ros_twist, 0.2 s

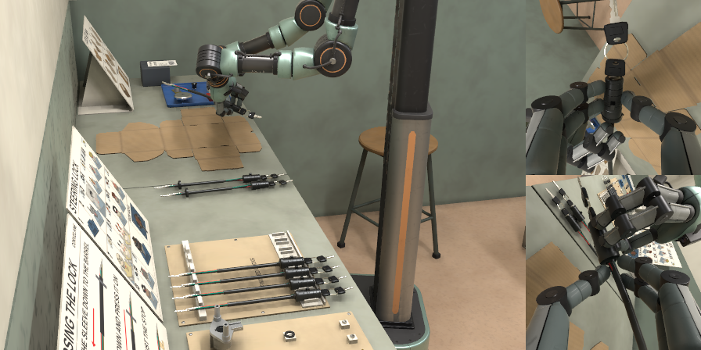R 438 36 166, -13 95 -29, 35 32 88, 7, tips 0 -12 145, 12 13 147, -12 12 146. L 401 65 165, -17 -66 -73, 46 60 -65, 15, tips 0 16 144, 12 -16 146, -12 -16 146. Base. Camera 174 1969 804, 7 -91 -41, -100 -8 1

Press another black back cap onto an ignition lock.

right_twist: {linear: {x: 0.021, y: -0.036, z: 0.013}, angular: {x: 0.00, y: 0.00, z: 0.00}}
right_gripper: {position: 0.018}
right_thumb: {thumb_x: 0.000, thumb_y: -0.025, thumb_z: 0.000}
right_index: {index_x: 0.000, index_y: 0.024, index_z: 0.002}
right_middle: {middle_x: 0.000, middle_y: 0.019, middle_z: 0.000}
left_twist: {linear: {x: 0.000, y: 0.000, z: 0.000}, angular: {x: 0.00, y: 0.00, z: 0.00}}
left_gripper: {position: 0.001}
left_thumb: {thumb_x: 0.000, thumb_y: 0.000, thumb_z: 0.000}
left_index: {index_x: 0.000, index_y: 0.000, index_z: 0.000}
left_middle: {middle_x: 0.000, middle_y: 0.000, middle_z: 0.000}
cmd_vel: {linear: {x: 0.000, y: 0.000}, angular: {z: 0.00}}
